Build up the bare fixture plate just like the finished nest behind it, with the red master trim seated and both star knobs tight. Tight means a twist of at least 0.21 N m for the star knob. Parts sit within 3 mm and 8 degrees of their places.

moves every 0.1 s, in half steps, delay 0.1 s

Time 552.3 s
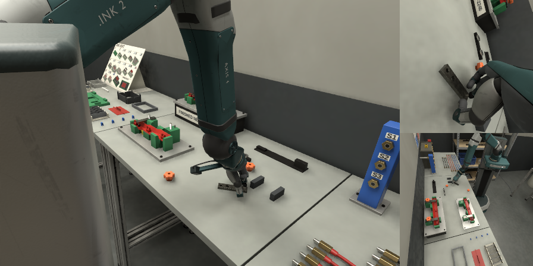C524 R531611403535593491526500597016t517525606i517569607m506543575e489478357

R488498507
R489500504500498500500
R488500503500498500500
R488500503500496500500
R489498504
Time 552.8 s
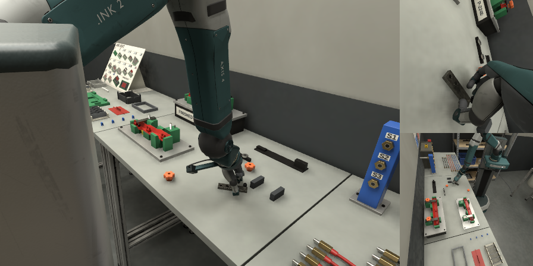C524 R528611405535593492523500597016t517525606i517569607m506543574e488477357

R488500503500496500500
R488500503
R488500503
R489502504
R488502503499500503500
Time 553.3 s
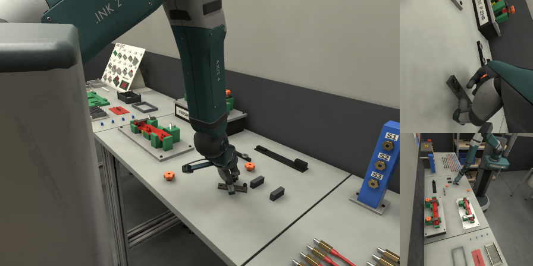C524 R525611405535593493522500598016t517525606i517569607m506543574e486477358

R488502503
R488502503
R488502503501500502500
R489502504
R489502504501500502500
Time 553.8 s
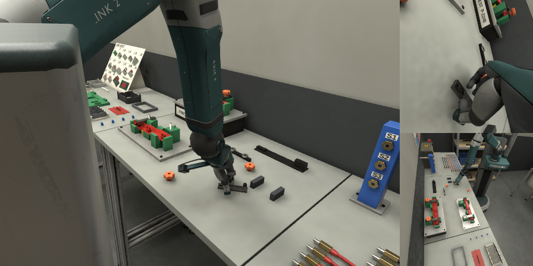C524 R522611406534594493521500598016t517525606i517569607m506543574e485477359

R489502504499500503500
R490502506
R490502506501500502500
R492504507503504505500
R498502508503510510500
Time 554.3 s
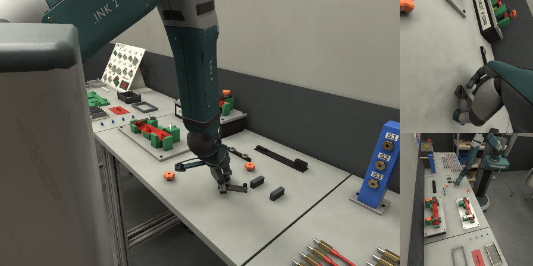C524 R519612408530595493523500597016t517525606i517569607m506543574e484477360

R503502512504516514500
R504500511505518516500
R506500510506522518500
R506498510508526518500
R506498510508528518500
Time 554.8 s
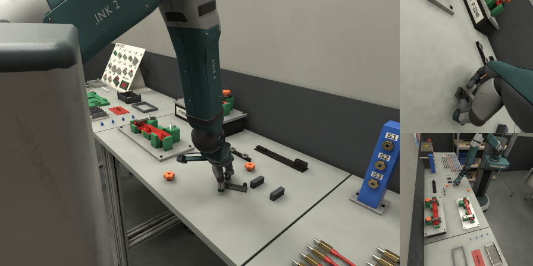C524 R520612410516598493539500592016t517525606i517569607m506543574e485478360

R508500509508526518500
R509500508510526517500
R509500508511526515500
R509500508511526515500
R507502508510522513500
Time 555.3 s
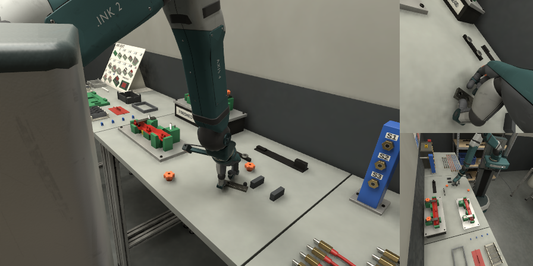C524 R521612413500600500560500580016t517525606i517569607m506543574e486479360

hold
R503500501501504502500
R502500499
hold
R499500498499498498500
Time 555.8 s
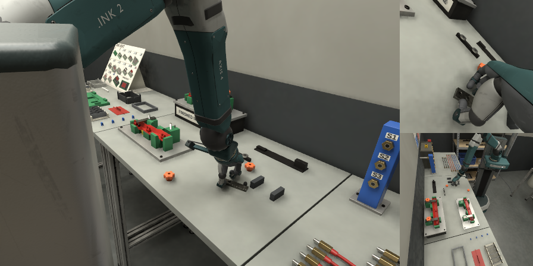C524 R522613413497600502564500577016t517525606i517569607m506543574e487479360

R501500495497494495500
R505500493496490493500
R507500492496490493500
R508500493494492494500
R509500492495494496500
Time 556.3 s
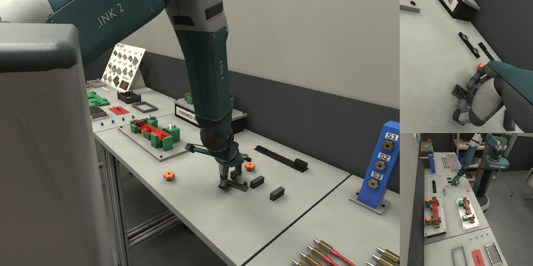C524 R523613412502600499559500581016t517525606i517569607m506543574e487479359

R509500492497494495500
R509500492497494495500
R508500493497494495500
R510500494497494495500
R510500494497494495500
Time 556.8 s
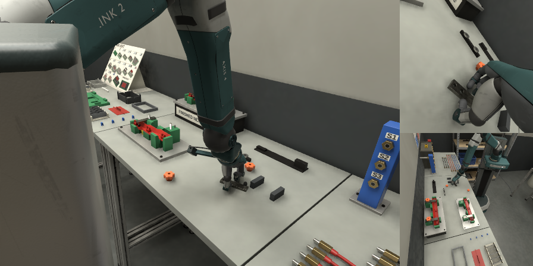C524 R526613410507600496554500584016t517525606i517569607m506543574e488479359

R509502495
hold
R503504498
R502504499
hold
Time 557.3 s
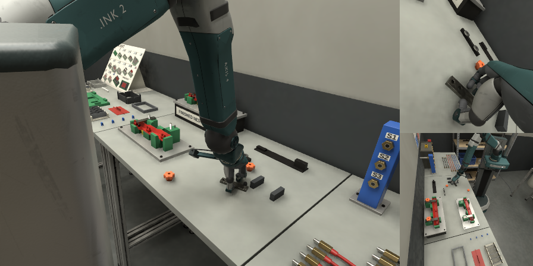C524 R527613409508600495553500585016t517525606i517569607m506543574e489480358

R500502500
R501504502i500500501
hold
R500500500
Ri499502502
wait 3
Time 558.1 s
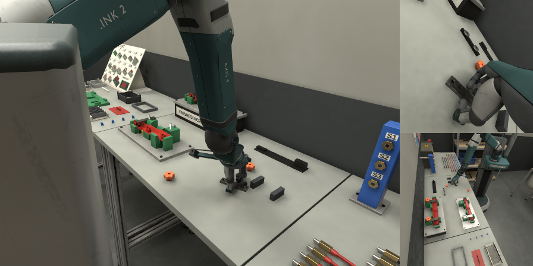C524 R527613409508600496553499585016t517525606i517569608m506543574e489480359

hold
Rt500505501i500496501
Ri500495500
R500502500t500504500i501495500
Rt500497500i501495500
Ri501495500
Ri500495500
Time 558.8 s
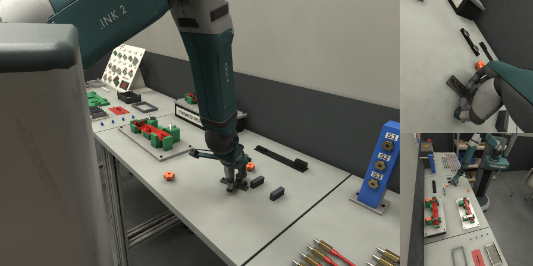C524 R527613409508600496553499585011t517526607i518562608m506543574e489480359

Rt500499500i500495500
Ri500495501
hold
Rt500502499i500500499
Rt500505498i500498498m500501498
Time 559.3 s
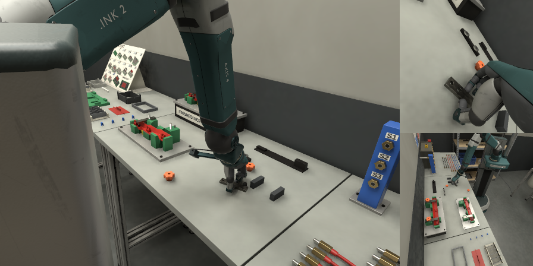C524 R527613409508600495553500585009t517526607i518558608m506543574e489480359

Ri501498498m501500497
Rt500504499i501496499
Rm500500497
Rm500500497
Rm500500497
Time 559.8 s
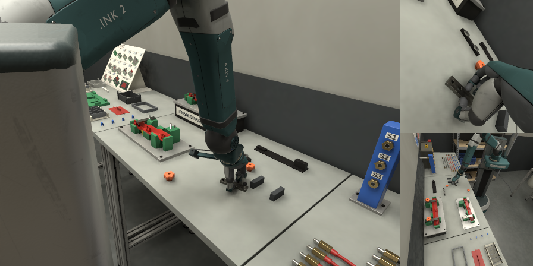C524 R527613409508600496553499585008t518528607i519559608m506544569e489480359

hold
Rm500500497
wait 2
Rm500500497
R503500501
R503496501
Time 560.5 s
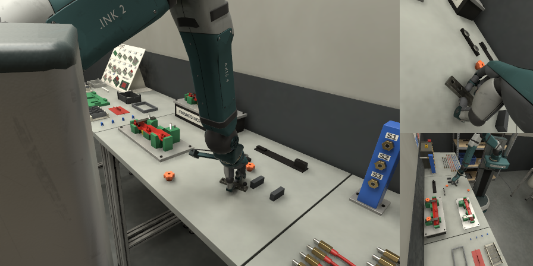C524 R527613409508600495553499585008t518528607i519559608m507543564e489480358

R503492501m500501499
R500490500
R498488501
hold
hold
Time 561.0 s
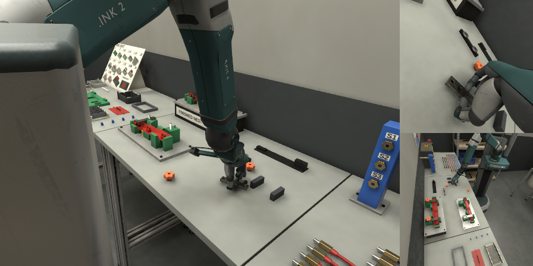C524 R527611410508600495553500585008t518529607i519559609m506544563e488478358

R500498500
hold
hold
R499494498
R501488497
R501482497
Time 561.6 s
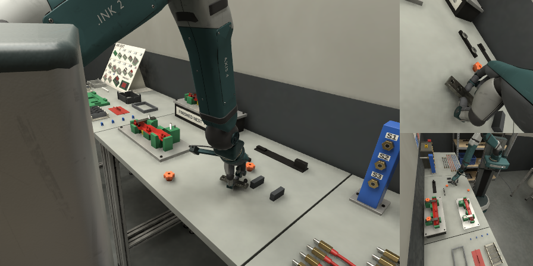C524 R527610409508600495553500585008t518529607i519559609m506544563e488477357

R502482499
R506482499500500500500
R512482500
R521486500498502501500
R528492500500504500500
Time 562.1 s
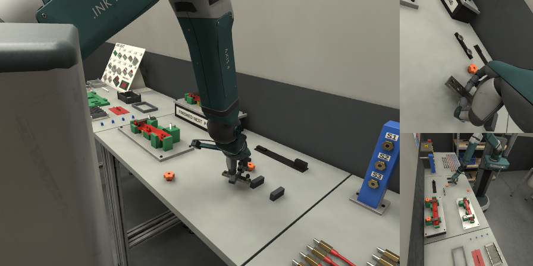C524 R529606409508600495554500584008t518529607i519559609m506544563e487474355

R535498501500506500500
R537502500500506500500
R537502500500506500500i501494497m500501500
R534500499500506500500
R531500498
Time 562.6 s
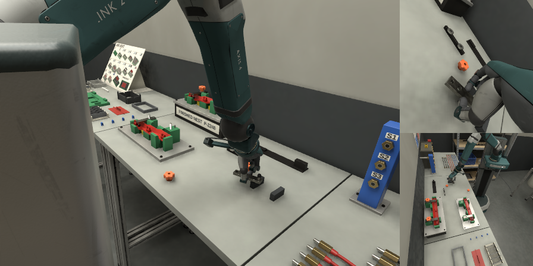C524 R538606409508600494558500581008t518529607i519559609m506545563e491477354

R528500500500504500500
R521502500
R517502502502502499500
R509504499
R503504501
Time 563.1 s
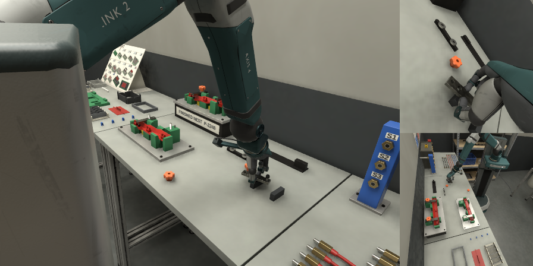C524 R543607410508600495560500580008t518529607i519559609m506545563e493479354

R500502500500500500500
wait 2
R500500500
hold
R500502500
hold
R498502501
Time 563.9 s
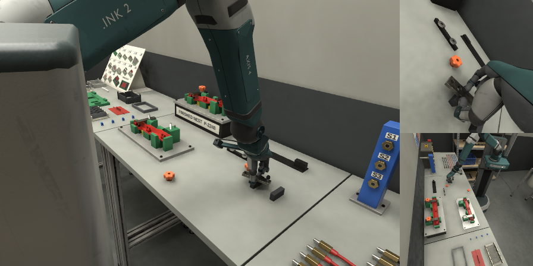C524 R543607410508600494560500580008t518529607i519559609m506545563e493479354

R498502501
hold
hold
R500502500t500501499i500497498
Rt499500500i500499500
